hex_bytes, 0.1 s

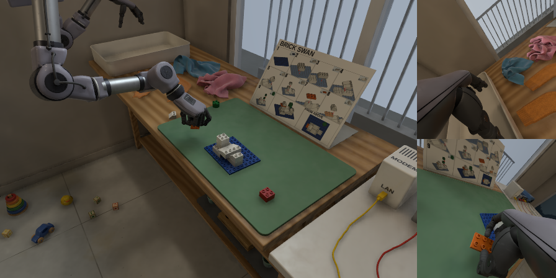R -51 565 834, 0 100 0, 97 0 -25, 15, tips 16 24 109, 23 65 109, 5 44 65, -12 43 57, -28 40 52. L -399 369 1490, 0 100 0, -82 0 -58, 96, tips 15 12 123, 26 -105 124, 5 -106 125, -16 -106 122, -40 -102 103. Base. Camera 631, -1 60 80, 100 1 0

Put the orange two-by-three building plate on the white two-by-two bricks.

7DE85E7BD810800751FF1800800800800800800800800800800800800800800800800800800800800800000800800800800800800800800800800800800800800800800800800
